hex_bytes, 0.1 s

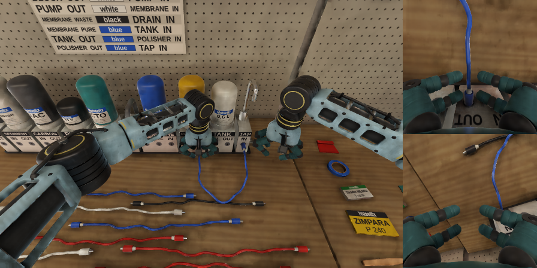R 222 456 365, 0 100 2, -94 -1 34, 27, tips 19 -22 109, 19 22 109, -19 22 109, -19 -22 109. L -10 525 419, -1 100 2, -100 -1 0, 20, tips 19 18 109, 19 -18 109, -19 -19 109, -19 18 109. Base. Head 0 45. Camera 570, 0 71 71, 100 0 0

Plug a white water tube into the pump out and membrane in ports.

80B7FA800801800855C188008008008008008008008008008008008007FE7FF7A6800800800CD4800800800800800800800800800800800800800800800800800
